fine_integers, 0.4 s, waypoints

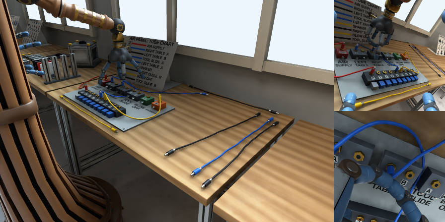R 483 82 82, 0 0 -100, -36 -93 0, 0, tips 0 -6 162, 122 0 174, 0 7 162, -121 0 174. L 123 298 244, 84 -55 2, -19 -26 95, 195, tips 0 110 179, 110 0 179, 0 -109 179, -109 0 179. Camera -221 -1006 505, 63 64 -44, 72 -70 0
48326,8169,8222,30864,-5742,-23,0,0,-631,16230,12161,-18,17427,-27,694,16213,-12103,-7,17412,12281,29791,24401,15618,5382,10293,19540,0,10976,17861,11008,1,17862,0,-10941,17936,-10927,-1,17931

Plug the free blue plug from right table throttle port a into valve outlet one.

48289,8279,9121,30861,-5744,-28,0,0,-355,15997,12122,-18,17447,-28,278,15890,-12067,-8,17474,12271,29783,24393,15622,5379,10290,19540,0,11028,17867,11018,0,17854,-1,-10982,17921,-10993,-1,17949
